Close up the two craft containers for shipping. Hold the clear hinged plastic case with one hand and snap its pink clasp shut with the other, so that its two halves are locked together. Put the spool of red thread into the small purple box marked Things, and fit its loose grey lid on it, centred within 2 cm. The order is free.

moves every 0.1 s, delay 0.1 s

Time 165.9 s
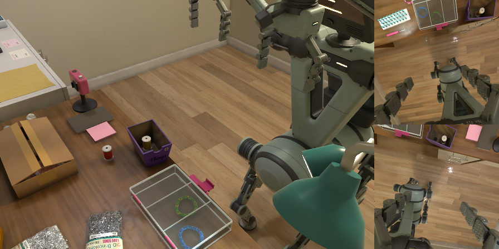C538 R511588471500600500440500580116e524551552 L549586401500600500440500580116e617563367

hold
R500500501
R498500503500501501500
R494499507499503501500
R490498512499505502500e505502511
R486498517499507503500e508502515
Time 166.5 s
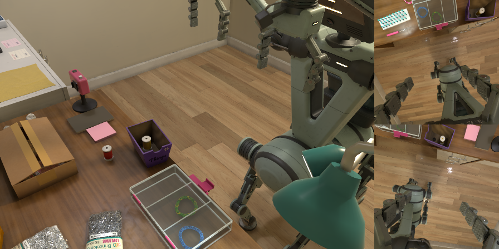C538 R510587473499600499442500582116e524552553 L549586401500600500440500580116e617563367

R484498522498509504500e508504520
R481499527498510504500e509506524
R479500531498512505500e510509526
R478501534497513505500e511512528
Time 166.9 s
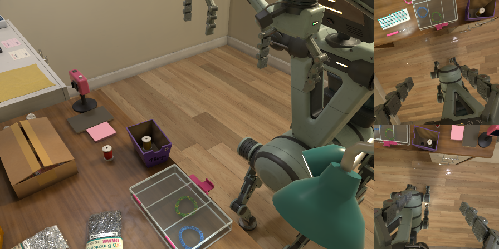C538 R503587482494600497453500588116e528553562 L549585401500600500440500580116e617563367

R478503538496514504500e511516530
R479506540496514504500e511519530
R479510540496514504500e510523529
R480514539496514503500e509526528
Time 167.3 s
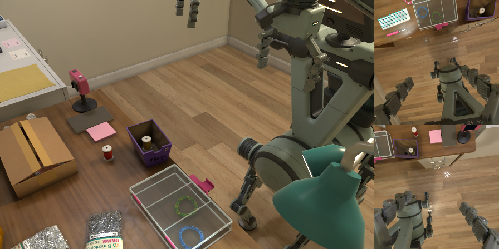C538 R493588499486599492473504596116e533561576 L549586401500600500440500580116e617563367

R481518537496513502500e507529525
R482522532495512501500e505533522
R484526527495511501500e502536519
R485529520496510500500e499537515
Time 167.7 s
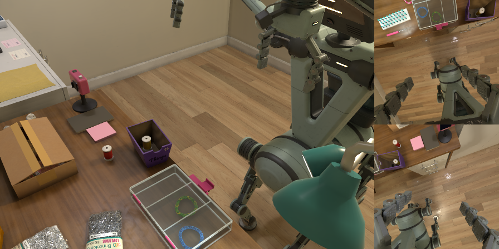C538 R485596515481597487492512599116e535575587 L549586401500600500440500580116e617563367

R486530512496508500500e495536510
R488531504496506500500e492536505
R489529496496504500500e489535500
R490528488497502500500e487533496
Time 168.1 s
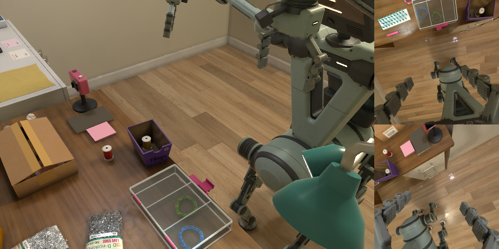C538 R478609521479596482505520598116e533593592 L549585401500600500440500580116e617563367

R492525482498501501500e485529492
R493522477498500502500e484527488
R494517473498498503500e481524485 Le501496499
R496513469498497503500e480521483
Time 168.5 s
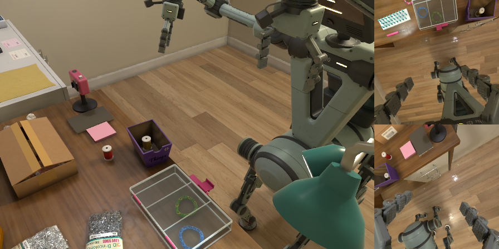C538 R474621513478595478506524597116e526607589 L549585401500600500440500580116e617562367

R497509465498497504500e479518480
R498506467499497504500e481511480
R500503470499496504500e484507482
R501501472499496505500e487504484
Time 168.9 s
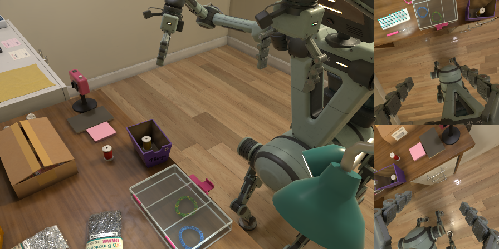C538 R473625499474593475501526597116e517615580 L549586401500600500440500580116e617563367

R501500475500497505500e488502485
R501499479500497504500e490500487
R501498483500497503500e493500491
R501498488499498502500
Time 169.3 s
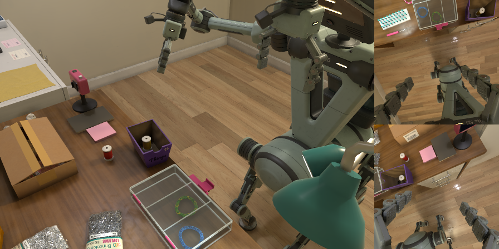C538 R473625488469591474494525597116e512616573 L549586401500600500440500580116e617563367

R501499492499499502500
R500500496
hold
hold
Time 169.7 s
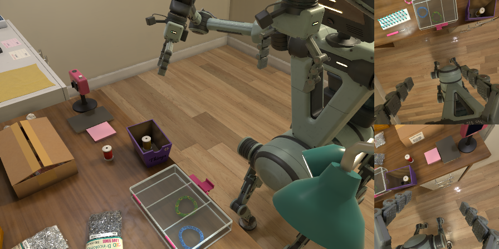C538 R474625484467590473491526596116e510616570 L549586401500600500440500580116e617562367

R497500493501501500460
R492501485502502499460
R485502473503504499460e481499466
R481502464504505499500e479489459
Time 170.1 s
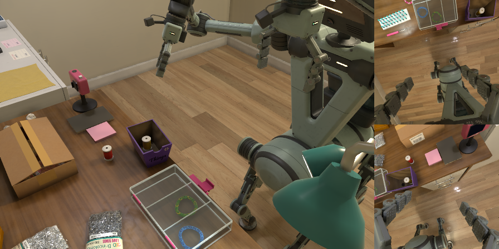C538 R472625481467591475493524597116e507617565 L549586401500600500440500580116e617562367

R479501459505506499500e480481457
R478502458505506499460e483476457
R477502457505506500460e487478454 Le499500500
R479501455504506500468e490479450
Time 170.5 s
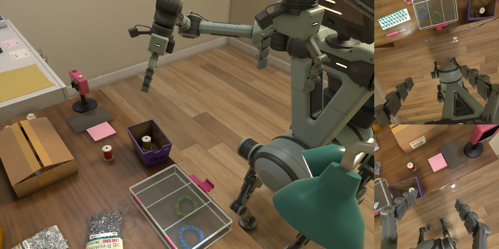C538 R463626463469594485502516599090e498610545 L549586401500600500440500580116e617563367

R479502455504506500500e494480450
R478502457504507500500
R478502460505508499500
R479504461506508499500
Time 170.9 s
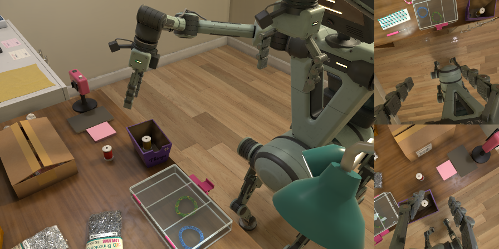C538 R453627444470595496512508599058e495601522 L549586401500600500440500580116e617563367

R480510463505507500500
R480516466503505500500
R481526474
R485532482
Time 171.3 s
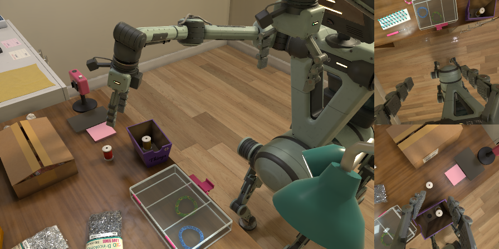C538 R444631427473596507523500597058e500597495 L549586401500600500440500580116e617563367

R489529492
R494520498
R497511501500500501500
hold
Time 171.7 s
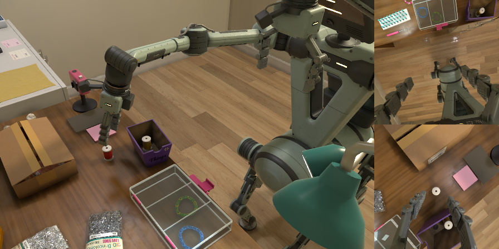C538 R440642423472596507523500597058e502601489 L549586401500600500440500580116e617563367

hold
R500500500
R500501500
R499506500
R498512499
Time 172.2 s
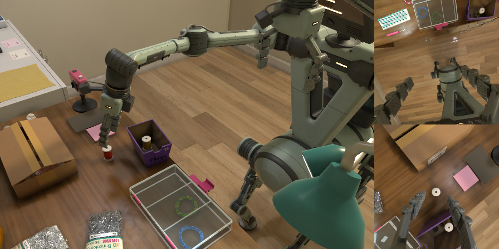C538 R439643423471596507523500597058e501602489 L549586401500600500440500580116e617563367

R497519500
R497523500
R496521501
R496517501
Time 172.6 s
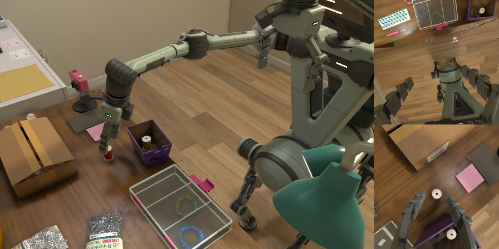C538 R438651423472596507523499597058e501606489 L549586401500600500440500580116e617563367

R496513501
R497510500
R499506500
R500502500
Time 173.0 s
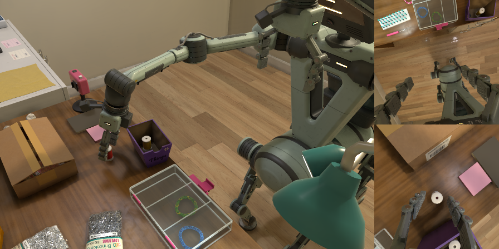C538 R436657423472596507523500597058e501608489 L549586401500600500440500580116e617563367

hold
R500500500500500500462
hold
hold
hold
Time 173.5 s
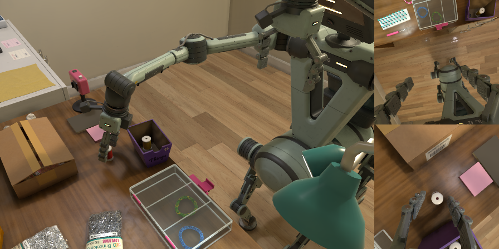C538 R436658423472596507523500597058e501609489 L549586401500600500440500580116e617563367

hold
hold
hold
hold
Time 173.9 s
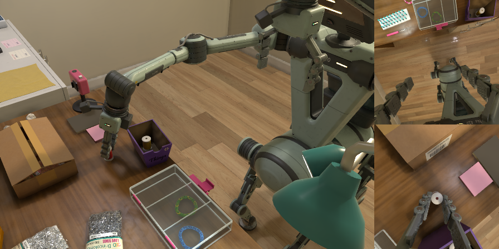C538 R436658423472596507523500597026e501609489 L549586401500600500440500580116e617563367

R500498500
R500493500
R500485500
R500477500
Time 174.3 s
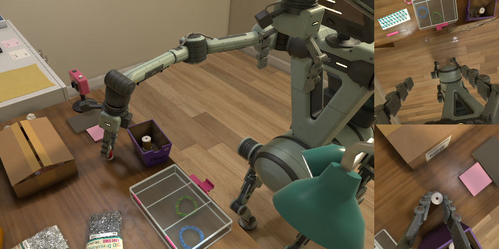C538 R436657423472596507523500597026e501608489 L549586401500600500440500580116e617563367

R500472500
R500476500
R500483500
R499492501
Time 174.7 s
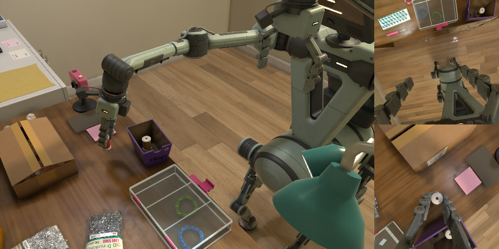C538 R436646423472596507523500597026e502602488 L549586401500600500440500580116e617563367

hold
R500500500
hold
R500499500
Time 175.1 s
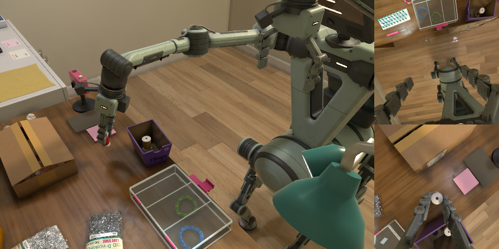C538 R436644423472596507523500597026e502601487 L549586401500600500440500580116e617563367

R502492500
R506484500
R516479500
R524480500500503500500
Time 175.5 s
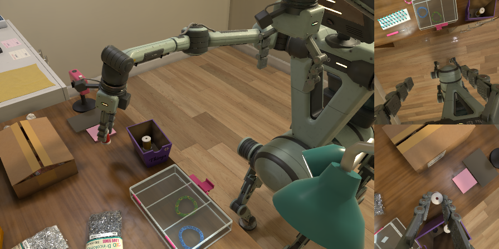C538 R437640423471596507523500597026e502600488 L549586401500600500440500580116e617563367

R521487499500509500500
R515495499500514499500
R512500499500516499500
R512500500500517500500
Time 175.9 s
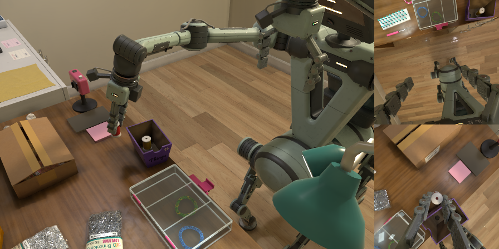C538 R446634423472596510535500594026e502598490 L549586401500600500440500580116e617563367

R515499500500517500500
R518500500500517500500
R521501501500517500500
R522502501501517499500e502499499
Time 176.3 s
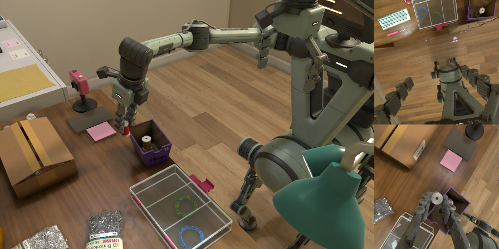C538 R453634423476596517558501581026e502598488 L549586401500600500440500580116e617563367

R522502500500516499500e501494498
R521501498500516500500e502493498
R520501499500516500500e502493498
R519501500500514499500e501493500
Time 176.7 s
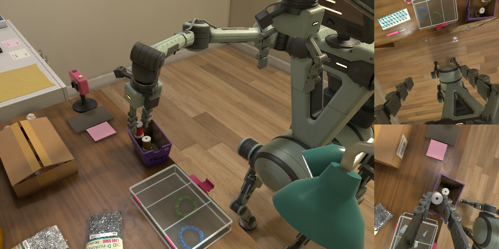C538 R463635423480595523577501564026e503596487 L549586401500600500440500580116e617563367

R515501500500511499500e501494500
R510501500500507499500e501495500
R505501499500503500500
R501500499500501500500
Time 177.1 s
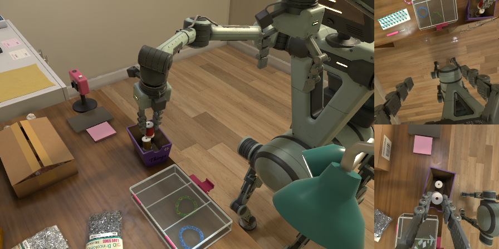C538 R469636423485596526587500550026e503593487 L549586401500600500440500580116e617563367

hold
hold
R502507498e500499500
R505516495e500499500
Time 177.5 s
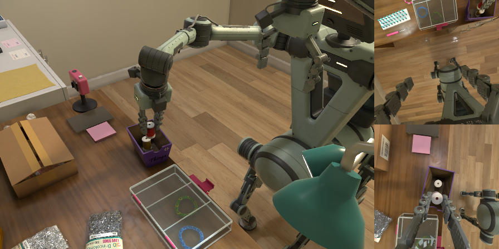C538 R470636423486596526587500549026e503593487 L549586401500600500440500580116e617563367

R504528496e499501502
R502536499499501500500e497507504
R500533500
R500524500
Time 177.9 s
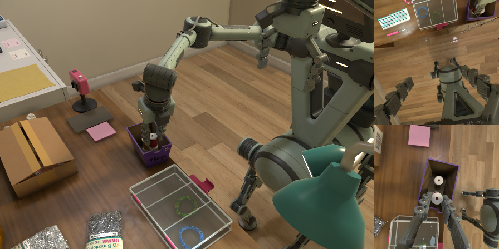C538 R471647422485595526587500549026e503594488 L549586401500600500440500580116e617563367

R500517500
R500513501500500500515
R499506501500500500507
hold
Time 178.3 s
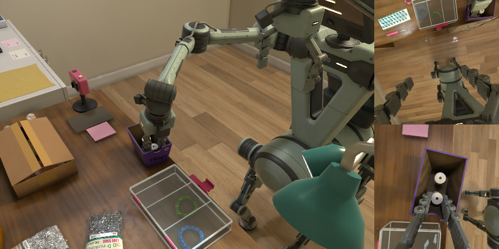C538 R471656422486596525588500548026e502599488 L549586401500600500440500580116e617563367

R500501500
hold
hold
hold
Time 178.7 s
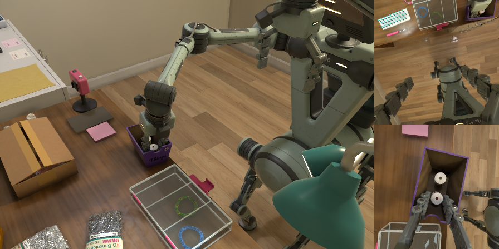C538 R471656422486596525588500548033e502599488 L549586401500600500440500580116e617563367

hold
R500491500
R499480500
R498467501
R495459506e505472501
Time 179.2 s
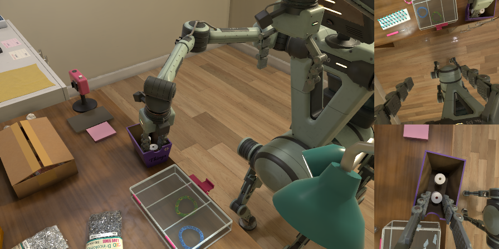C538 R471652422486596525587500548033e502597488 L549586401500600500440500580116e617563367

R486463518e501473511
R477474529500499500540e495484521
R475487529500495499540
R480495523500491500540
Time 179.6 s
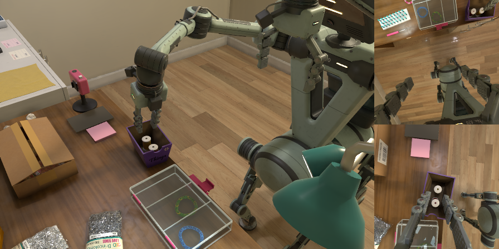C538 R465637429485596525587500549033e502587493 L549585401500600500440500580116e617563367

R487499515501487501540
R491500511501484500540
R491500510500483500540
R489500512500482500540
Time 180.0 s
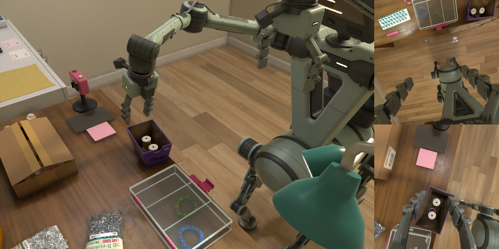C538 R458636437481596522576500565063e500586502 L549586401500600500440500580116e617563367

R488500514500482500527
R487500516500483500500
R486500517500483501500
R487500517500482501500
